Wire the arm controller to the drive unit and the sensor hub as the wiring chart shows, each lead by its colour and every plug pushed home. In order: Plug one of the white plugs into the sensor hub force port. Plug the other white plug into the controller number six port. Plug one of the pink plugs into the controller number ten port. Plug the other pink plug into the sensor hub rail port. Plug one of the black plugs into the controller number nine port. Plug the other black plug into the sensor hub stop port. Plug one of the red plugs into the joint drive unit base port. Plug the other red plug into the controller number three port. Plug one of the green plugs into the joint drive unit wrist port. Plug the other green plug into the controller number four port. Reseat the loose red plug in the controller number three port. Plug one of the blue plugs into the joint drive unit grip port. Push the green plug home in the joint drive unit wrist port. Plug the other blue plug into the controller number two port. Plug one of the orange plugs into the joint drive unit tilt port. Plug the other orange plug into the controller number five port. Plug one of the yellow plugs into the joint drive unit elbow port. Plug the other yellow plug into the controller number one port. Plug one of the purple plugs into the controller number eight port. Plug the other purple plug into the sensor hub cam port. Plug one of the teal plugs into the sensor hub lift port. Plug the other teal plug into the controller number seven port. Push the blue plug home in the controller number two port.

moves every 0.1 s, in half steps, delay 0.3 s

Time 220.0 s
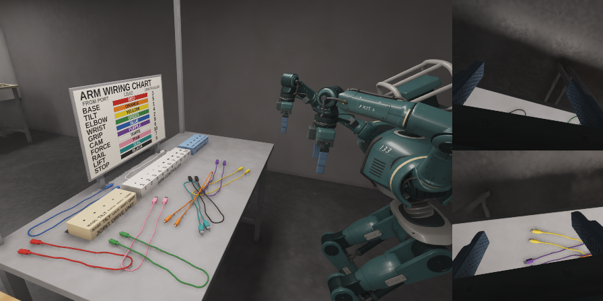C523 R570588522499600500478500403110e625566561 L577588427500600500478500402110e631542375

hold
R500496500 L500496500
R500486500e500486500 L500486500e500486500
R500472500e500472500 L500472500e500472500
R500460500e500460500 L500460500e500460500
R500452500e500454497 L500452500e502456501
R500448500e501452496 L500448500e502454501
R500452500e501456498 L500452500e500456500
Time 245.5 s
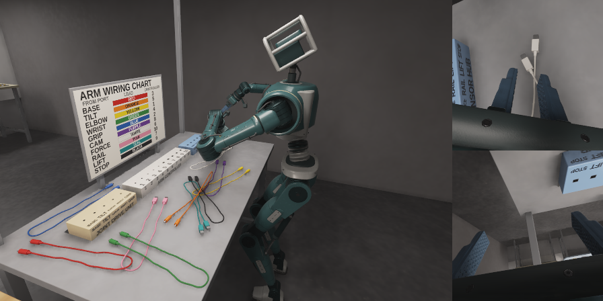C523 R498601654438576520470500405110e601567671 L501625589518576563570534438028e486599481

L509522512501494496500
hold
L500500500
hold
L499502502501502498500
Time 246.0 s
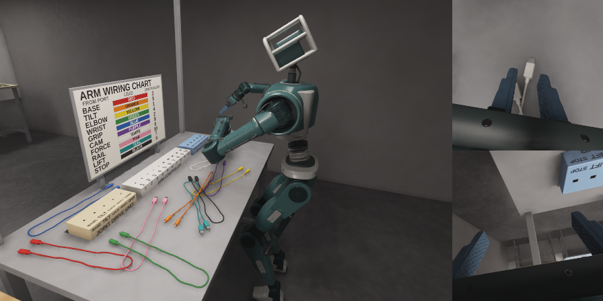C523 R498601654438576520470500405110e601567671 L509634599519573566581526448028e490606490

L501514506508506489500
L503526510517512478500
L502538514525514469500
L501542518531514465500
L505544521526512472500
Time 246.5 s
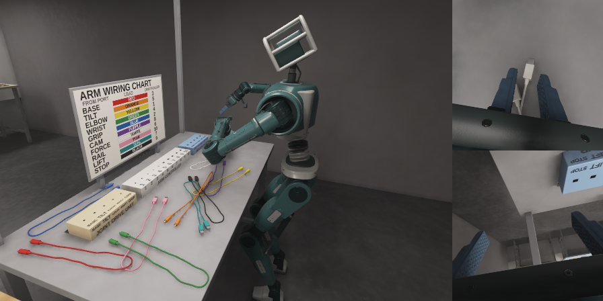C523 R498601654438576520470500405110e601567671 L509635600522571567581525447028e491607489

L506538522519508481500
L509528519
L506520512504502498472
L502510507
L502504501500500500500
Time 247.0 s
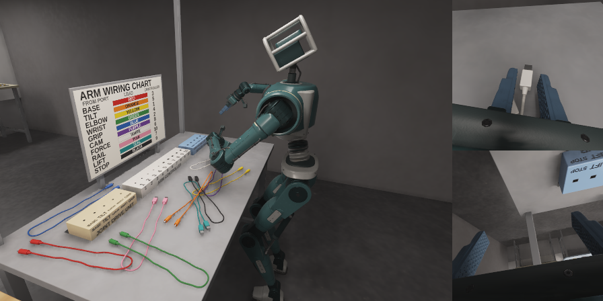C523 R498601654438576520470500405110e602567671 L510645605545547576580516442028e500617490

L500500500
hold
L500500500
hold
hold
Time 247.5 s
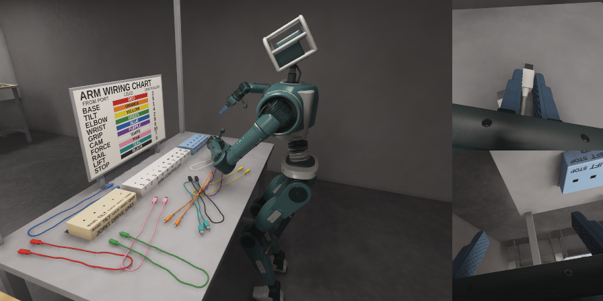C523 R498601654438576520470500405110e601567671 L511648606546545576580516442015e502619491

hold
L495486496500500503500
L490472493500500507500
L486458489498502513500
L482452487496502522500
L475448487495504536500
L470450487493506550500e451438496
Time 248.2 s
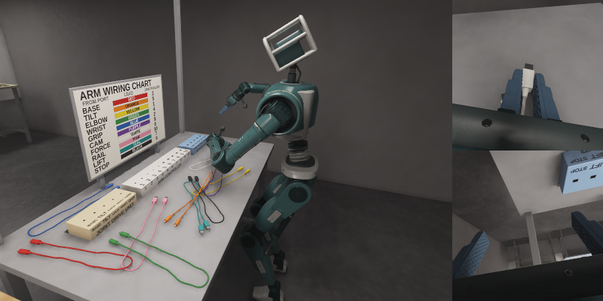C523 R498601654438576520470500405110e601567671 L509644605545547576579519442015e500618490

L466454489488510560500
L462458491486512566500
L456462492483516570500
L453466490479516569500
L447470488477518568500
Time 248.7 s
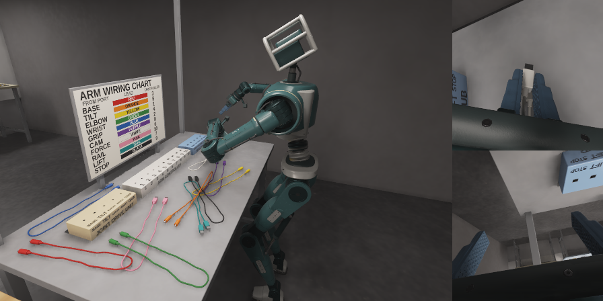C523 R498601654438576520470500405110e602566671 L503633602528564571566541437015e489605489

L444476488476518567500
L438482486471520566500e481430533
L435484487468520566500e485432534
L432486487465520564500e491438536
L431488489463518560500e497446538
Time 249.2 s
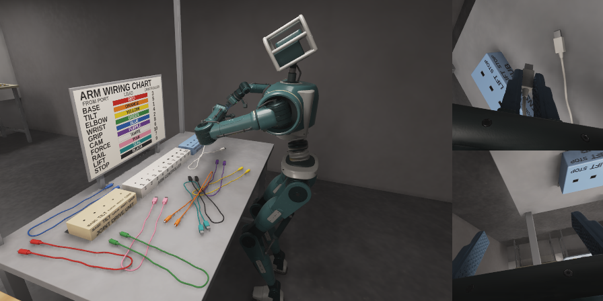C523 R498601654438576520470500405110e602566671 L490624600491582556522557421015e481587496

L429492492464516555500e502452541
L430502498465516551500e505458541
L433514503468514543500
L438522506473510533500
L451524509481506523500
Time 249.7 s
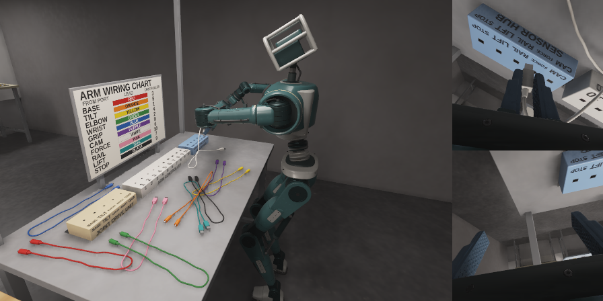C523 R498601654438576520470500405110e601566671 L470621597449579534478526406015e479572505

L463522510486504515500
L481512506494502508500
hold
L500500500
L500500500500500500500
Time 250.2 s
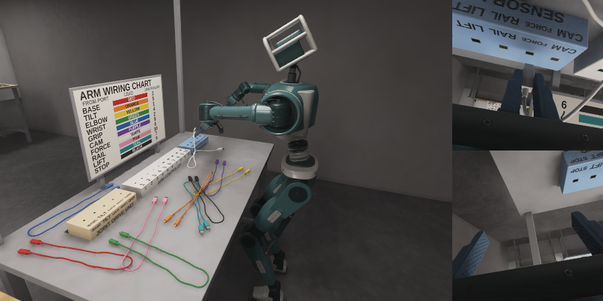C523 R498601654438576520470500405110e601566671 L457626599433570523468501405015e482569514

hold
hold
hold
L493508502
L485518506
L481524509
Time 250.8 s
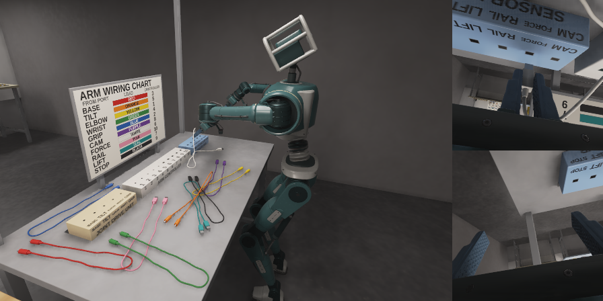C523 R498601654438576520470500405110e602566671 L457627599433570524468501405015e482570514

L480522507
L481516506
L482510504500500503500
L486506505
L492508504
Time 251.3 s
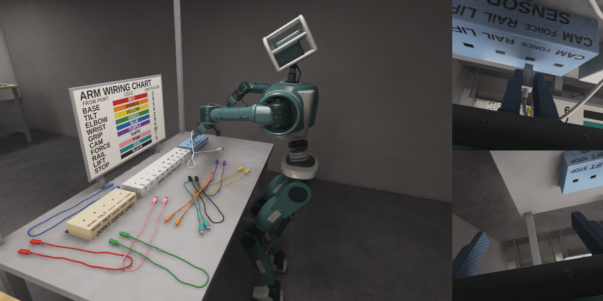C523 R498601654438576520470500405110e602566671 L452631601433570523468501405015e483572516

L499508502
L501508498
L498508499
L494512501
L494516501e502500507
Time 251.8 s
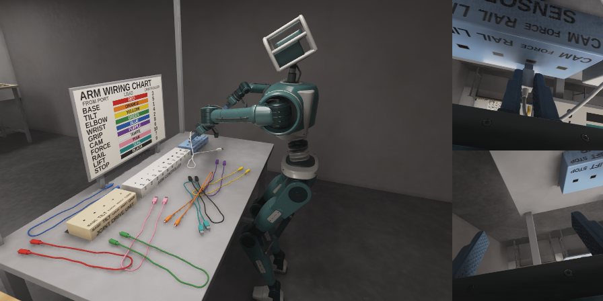C523 R498601654438576520470500405110e602566671 L450633602432569524468500405015e484574517

L497520500
L498528499
L497534498
L497538498498500493500
L497542498
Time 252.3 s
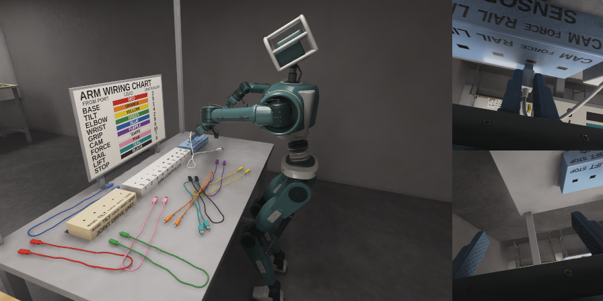C523 R498601654437576520470500405110e602566671 L450633602430568524468500405015e484574517

L496542499
hold
hold
hold
L493522500496500489500
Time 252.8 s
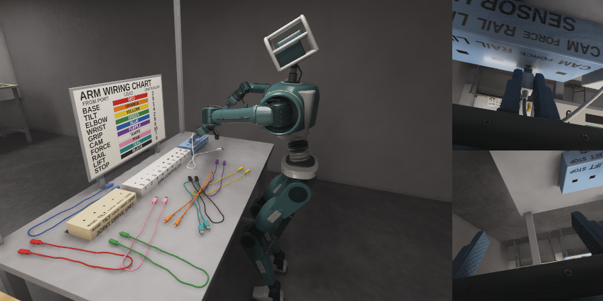C523 R499601654437575520470500405110e602566671 L451635602430567524468501405016e484575517

L496514499495500484500
L497506498493500480500
L500496497493500480500
L502490497493500482500
L505484496495500486500
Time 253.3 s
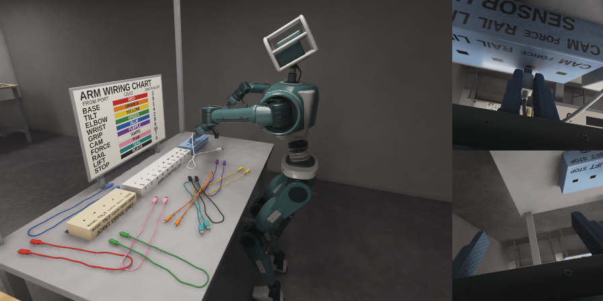C523 R498601654438576520470500405110e602567671 L450635602434572523468501405015e484575517

L503486500
hold
hold
hold
L502504497
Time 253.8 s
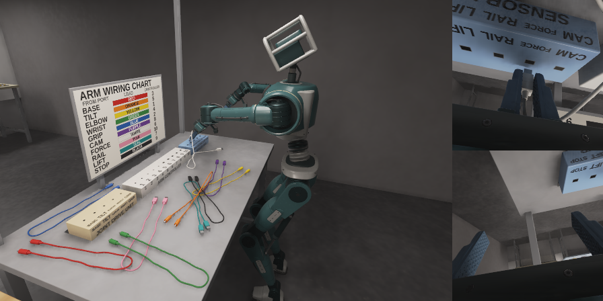C523 R498601654438576520470500405110e601567671 L451632601443580520468500405015e484572517

L506508495501500498500
L502510497
L498508499
L503506500
L507506498
hold
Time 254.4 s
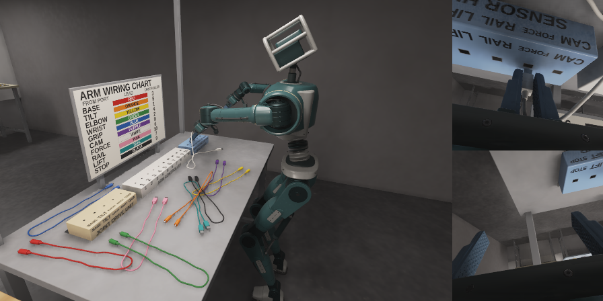C523 R498601654438576520470500405110e602566671 L452634601443580520468501405015e483573516

L501504498
L496504502
L493504502
L488506503
L485506504
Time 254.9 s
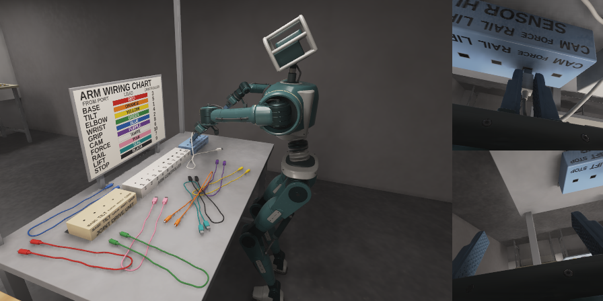C523 R498601654438576520470500405110e602566671 L452634600443580520468501405015e484573516

hold
hold
L501508498
L505508496e499494502
L505510496e500496500
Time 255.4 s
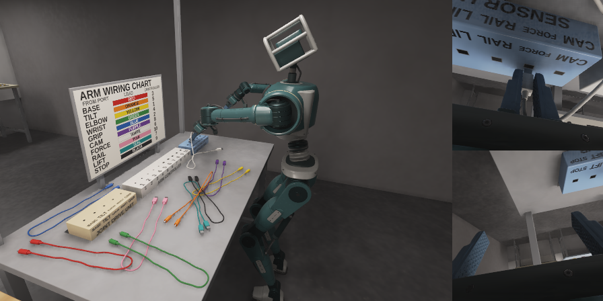C523 R498601654438576520470500405110e602566671 L451634601443580520468501405015e484574517

hold
hold
L504510498
hold
hold
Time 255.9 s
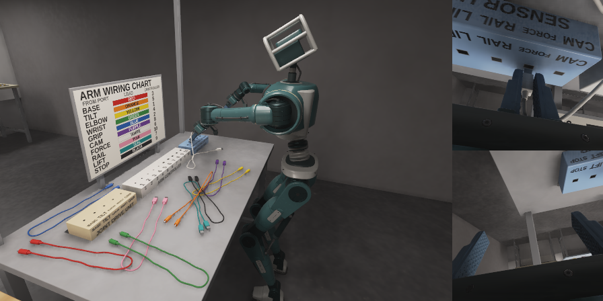C523 R498601654438576520470500405110e601566671 L451634601442579521468501405015e484573517

L504504498
L504496498
L501486498
L500474500
L504470498
L512472497
L520482493
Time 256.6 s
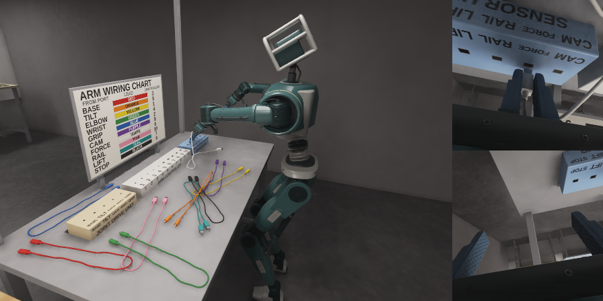C523 R498601654438576520470500405110e602566671 L451633601443580520468501405015e484572517

L529490491
L526496492
L520498493
hold
L504500498
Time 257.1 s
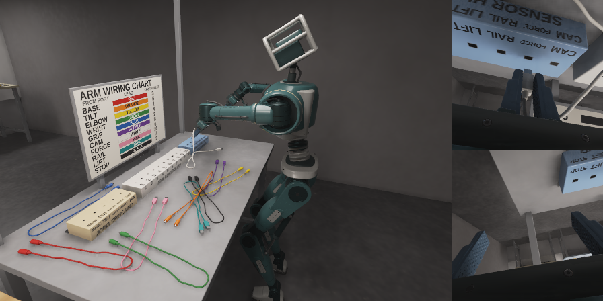C523 R498601654438576520470500405110e602566671 L456627599443580520468501405015e482569515

hold
hold
L492508504
L484518508498500499500
L481524509e506508512
L481524509e506508512
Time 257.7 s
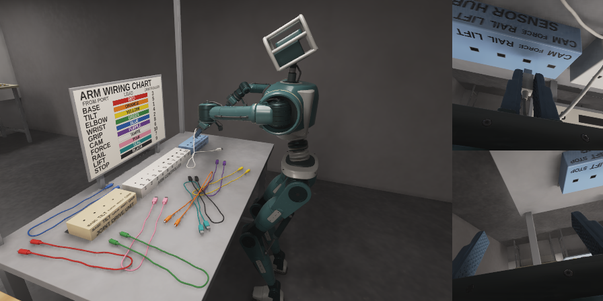C523 R498601654438576520470500405110e602566671 L458627598443580520468501405015e482569514

L481518509e504504511
L482512507e504506508
L486508505
L493508502
L500506500
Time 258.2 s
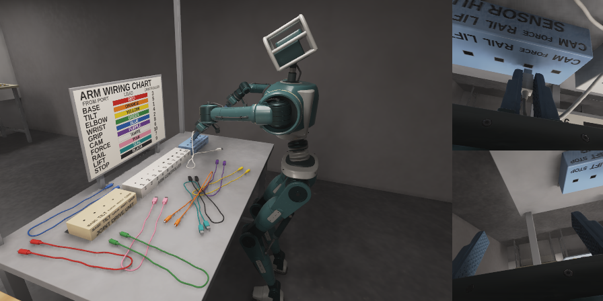C523 R498602654438576520470500405110e602566671 L453633600444580519468500405015e483571517

L506504499
L507504498
L502504497
L496504499
L492504501
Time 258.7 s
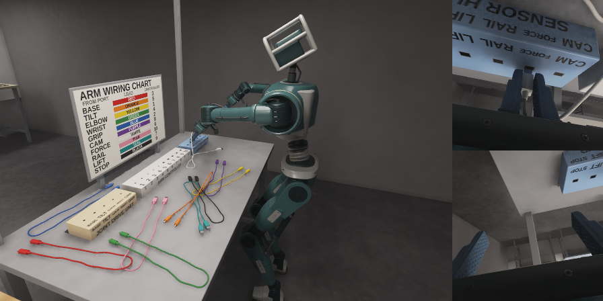C523 R498601654438576520470500405110e602566671 L452634601444580520468501405015e484573517

L488504503
L484506505
L485508504
hold
L500510497
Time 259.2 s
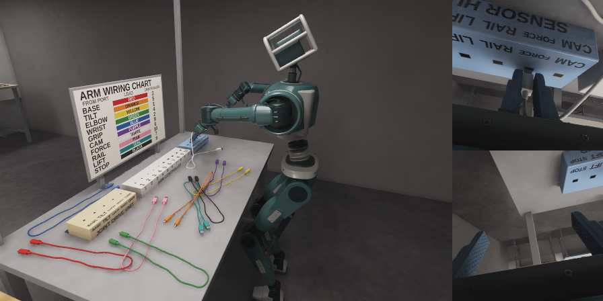C523 R498601654438576520470500405110e602566671 L452634601444580520468501405015e484573517

L504510495
L506512495
L505514496
L505514496
hold
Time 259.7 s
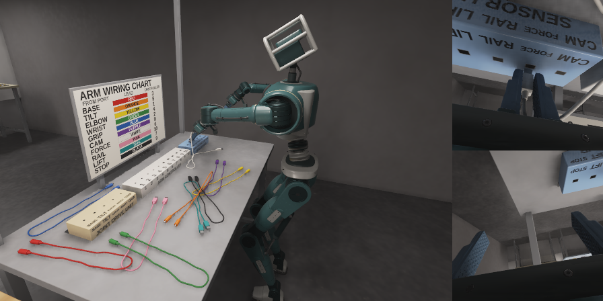C523 R498601654438576520470500405110e602566671 L451634602443580520468501405015e484573517

hold
L505506496
L504498498
L504490498
L503484500
L502486501
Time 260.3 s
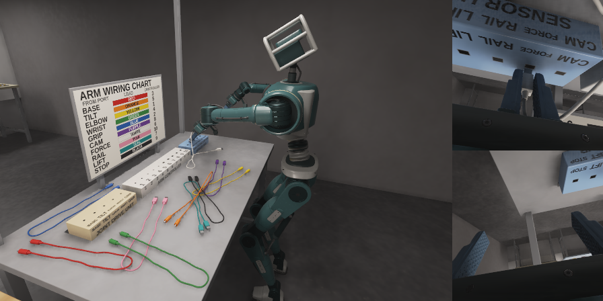C523 R498601654438576520470500405110e602566671 L451634601442579520468501405015e484573517

hold
hold
hold
L500504497
L500508497
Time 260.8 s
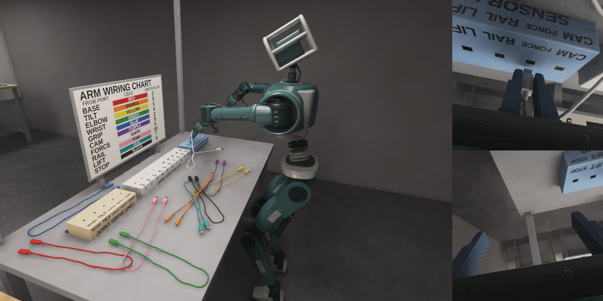C523 R498601654438576520470500405110e602566671 L451632601444580520468500405015e484572517

L498510499
L497508500
hold
hold
hold
L500502500
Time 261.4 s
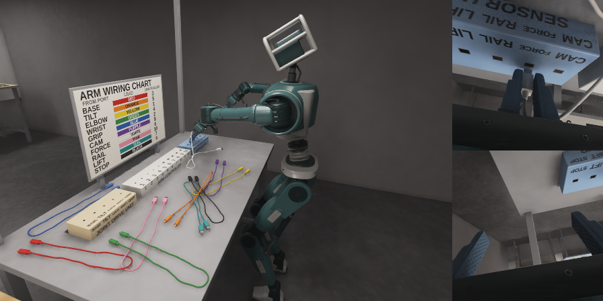C523 R498601654438576520470500405110e602566671 L451633601444580519468500405015e484573517

L500504500
L500508500
L500508500
L500510500
hold
hold
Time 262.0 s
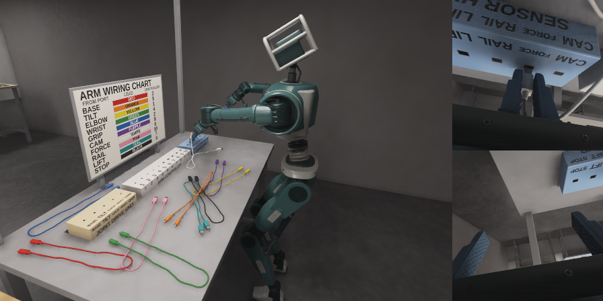C523 R498601654438576520470500405110e602566671 L451634601443580520468501405015e484573517

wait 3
L500510497
L498510499
L497510500
hold
L499510502
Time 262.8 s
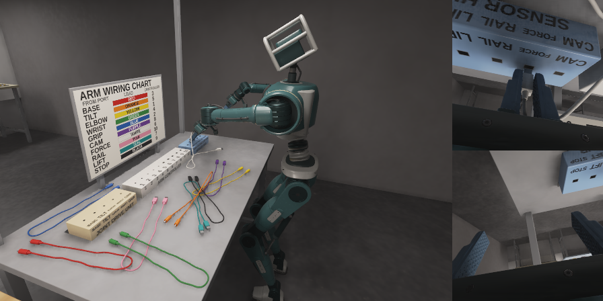C523 R498601654438576520470500405110e602566671 L451634601443580520468501405015e484574517

hold
L502508501
hold
L503510500
L504510498
hold
L505510496500500497500
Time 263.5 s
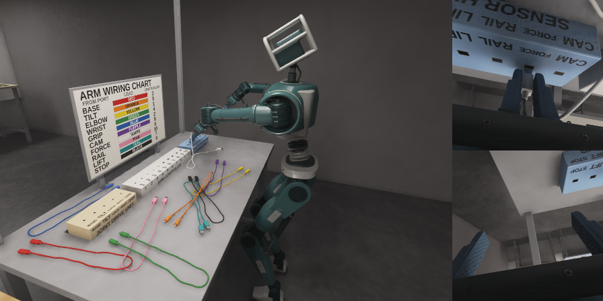C523 R498601654438576520470500405110e601566671 L451634601443580520468500405015e484574517

L504510495
L502510494
L504510495
L502510497
L503510500
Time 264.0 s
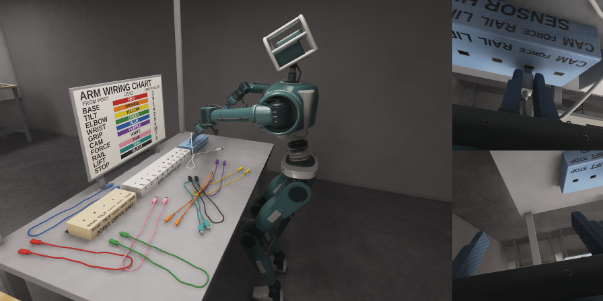C523 R498601654438576520470500405110e602566671 L451634601442579521468501405015e484574517

L501510498498502496500
hold
hold
L498510499
L497510498
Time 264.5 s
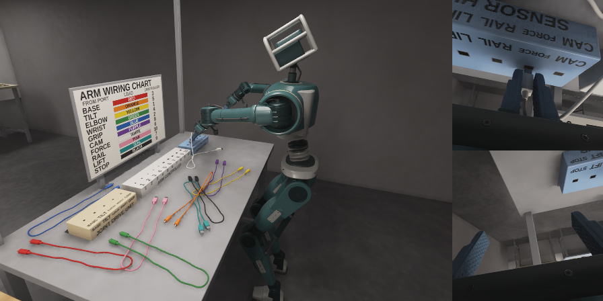C523 R498601654438576520470500405110e602566671 L451634601443579521467501406015e484574517

L494510498
L494510501
L492510501
hold
L492510504
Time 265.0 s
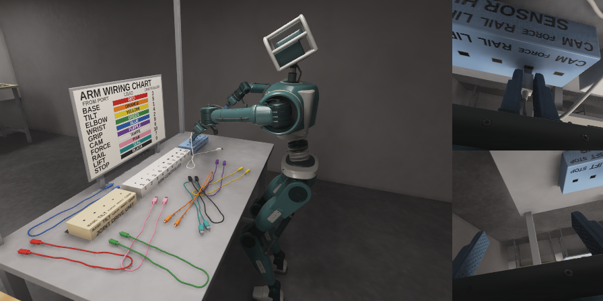C523 R498601654438576520470500405110e602566671 L451634601443580521467501406015e484574516

L491510506
hold
L499508502
L504508501
L507508500
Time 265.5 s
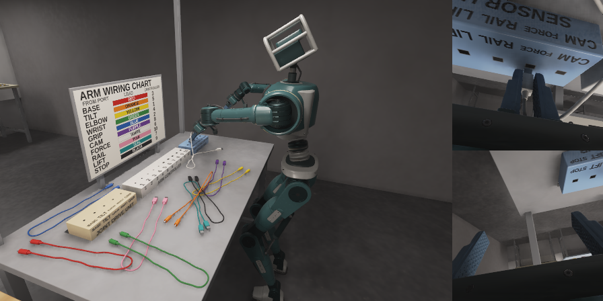C523 R498601654438576520470500405110e602566671 L450634602443580520467501406015e484574517

L508510499
L511510498
L512510497
L512510497
L511510496
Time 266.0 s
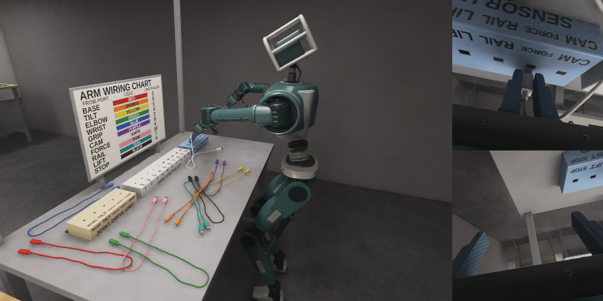C523 R498601654438576520470500405110e601566671 L451634602442579521467501406015e484574517

L505510496
L501510498
L500510497
hold
hold
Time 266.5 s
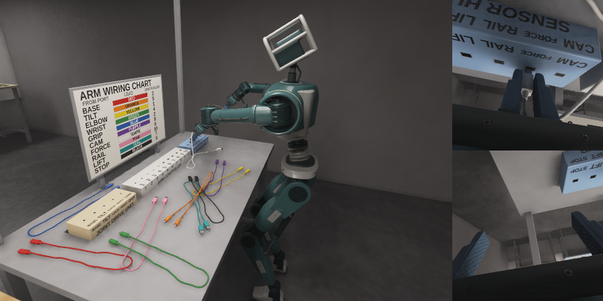C523 R498601654438576520470500405110e602566671 L452634601442579521467501406015e484574517

hold
L499510494
L498510493
L497510490
L496510489
L496510489
L493510490
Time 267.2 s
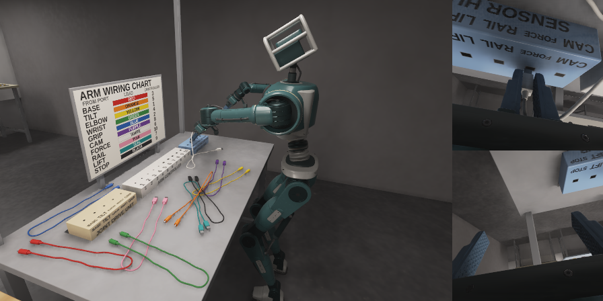C523 R498601654438576520470500405110e602566671 L452634601443579522466502406015e484574516

L493510490
L492510491
L490510493
hold
L491510496
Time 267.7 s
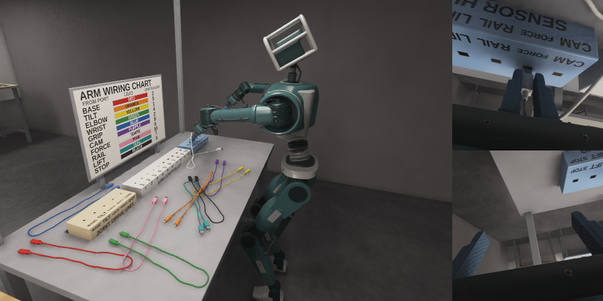C523 R498601654438576520470500405110e602566671 L451634600444580522466502406015e483574515

L490508497
L488510499
L487510500
L486508502
L489508504
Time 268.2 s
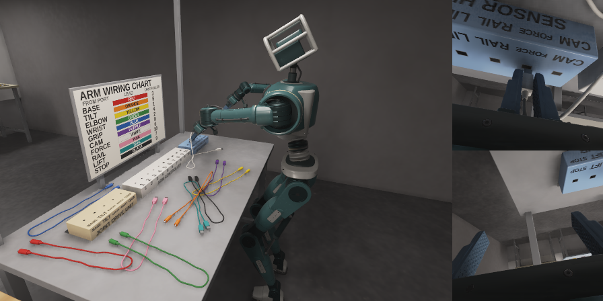C523 R498601654438576520470500405110e602566671 L451634600444580521466501406015e483574515

L495510504
L500508503
L504508505
L505508506
L510508507
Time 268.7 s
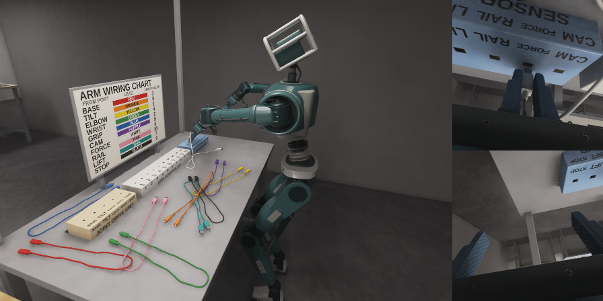C523 R498601654438576520470500405110e601566671 L449634601443580520467501406015e484574517

L511508508
L511508508
L512508507
L514508505
hold
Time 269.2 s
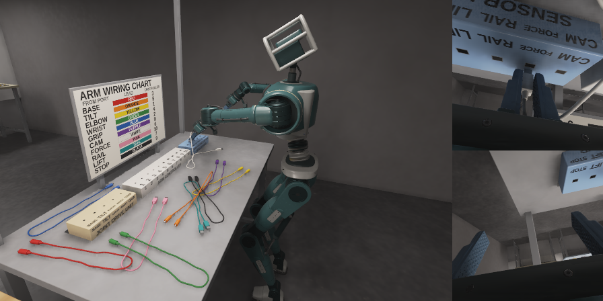C523 R498601654438576520470500405110e601566671 L450634602442579520468500405015e484575518

L509510502
L509510502
L510508500
L511508498
L510510497
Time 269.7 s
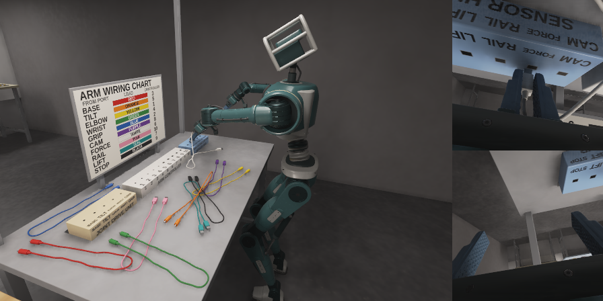C523 R498601654438576520470500405110e602566671 L451634602442579520467501405015e485575518

hold
L505508496
L506510495
L506510492
hold
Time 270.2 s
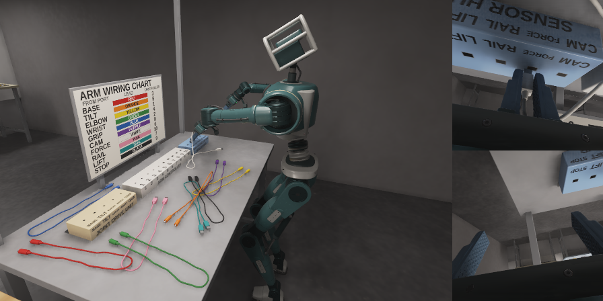C523 R498601654438576520470500405110e602566671 L452634602442579521467501406015e484575517

L502510491
L502510491
L500510490
L497510490
L497508490
